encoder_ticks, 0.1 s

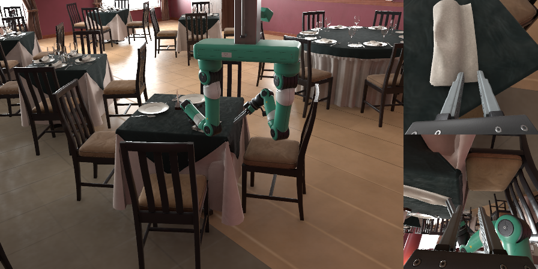R joints -35 0 139 -138 108 142, 153 96 880, -9 71 -70, -99 -13 0, 31. L joints 61 -8 125 -145 107 -67, 230 344 763, 51 -19 -84, -33 -94 1, 26. Torso joints 199. Base. Camera -1861 -416 1757, 85 31 -42, 33 -94 -4
1650,2051,3631,477,3277,3669,31,2741,1959,3466,393,3271,1288,26,199,0,0,2048

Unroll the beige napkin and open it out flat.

1650,2051,3631,477,3277,3669,31,2742,1959,3464,393,3269,1286,26,199,0,0,2048
